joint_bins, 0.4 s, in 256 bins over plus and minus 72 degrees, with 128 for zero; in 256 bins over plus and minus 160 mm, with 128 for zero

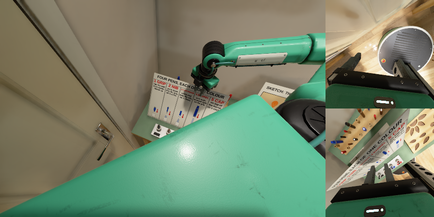R joints 84 79 -101 133 -104 79 -44, 387 -358 1102, 1 -2 -100, -99 -16 -1, 27. L joints -36 24 -20 94 8 -53 25, 130 289 646, 0 0 -100, 0 -100 0, 110. Torso joints 844. Base. Head -26 60. Camera 112 -30 1618, 45 -22 -87, -43 -90 0

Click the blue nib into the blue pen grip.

129 143 133 113 137 128 71 62 128 128 128 128 128 128 128 255 128 128 128 128 128 128
